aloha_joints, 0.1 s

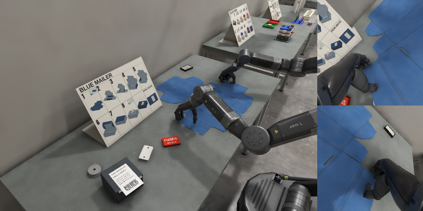R joints 52 29 -41 71 36 -76 28, 605 -252 781, -20 1 -98, 98 -7 -20, 22, tips 16 21 107, 17 72 107, 6 44 74, -10 40 66, -22 39 60. L joints 52 30 -40 73 39 -74 19, 611 249 802, -15 1 -99, -99 8 15, 65, tips 15 -7 124, 21 -87 125, 4 -87 125, -12 -88 122, -27 -88 110. Torso joints 270. Base. Camera 198 1049 1550, 48 -64 -60, -79 -61 1
[0.909, 0.522, -0.693, 1.281, 0.685, -1.288, 0.340, 0.68, 0.015, -0.007, 0.124, 0.021, -0.087, 0.125, 0.004, -0.087, 0.125, -0.012, -0.088, 0.122, -0.027, -0.088, 0.110, 0.905, 0.498, -0.721, 1.241, 0.624, -1.324, 0.487, 0.23, 0.016, 0.021, 0.107, 0.017, 0.072, 0.107, 0.006, 0.044, 0.074, -0.010, 0.040, 0.066, -0.022, 0.039, 0.060, 0.270, 0.000, 0.000, 0.000]

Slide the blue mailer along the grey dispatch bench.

[0.868, 0.555, -0.682, 1.366, 0.686, -1.317, 0.381, 0.68, 0.015, -0.006, 0.124, 0.021, -0.087, 0.125, 0.004, -0.087, 0.125, -0.012, -0.087, 0.122, -0.028, -0.090, 0.110, 0.873, 0.528, -0.714, 1.314, 0.635, -1.354, 0.502, 0.23, 0.016, 0.021, 0.107, 0.017, 0.072, 0.108, 0.006, 0.043, 0.075, -0.010, 0.040, 0.066, -0.021, 0.039, 0.060, 0.270, 0.000, 0.000, 0.000]
